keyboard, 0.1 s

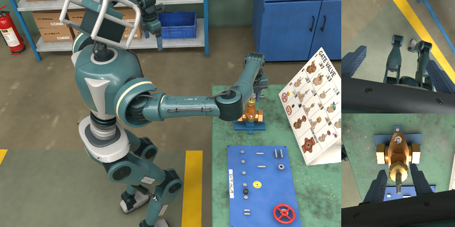R 248 1055 1056, 0 100 0, 99 0 12, 43. L -165 909 1329, 0 100 0, 53 0 -85, 110. Base. Camera 1196, -7 72 69, 100 9 0

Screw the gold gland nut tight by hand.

R> f1 q11
